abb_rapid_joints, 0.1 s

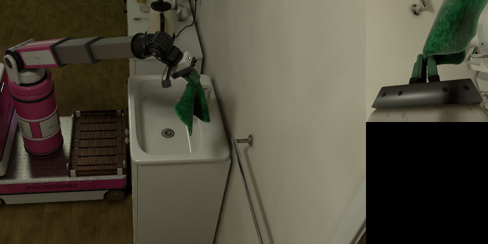R joints 47 119 237 248 25 -82 73, 679 -679 1282, 69 -12 -72, -64 38 -67, 7. Camera 428 -1887 2227, 13 72 -69, 99 -12 7
MoveAbsJ [46.9,118.8,237.2,248.1,24.9,-81.9,72.9], vmax, fine, tool0;
g_MoveTo 6.8;

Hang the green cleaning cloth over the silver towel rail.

MoveAbsJ [47.0,118.6,245.0,255.8,25.7,-81.7,71.1], vmax, fine, tool0;
g_MoveTo 8.1;
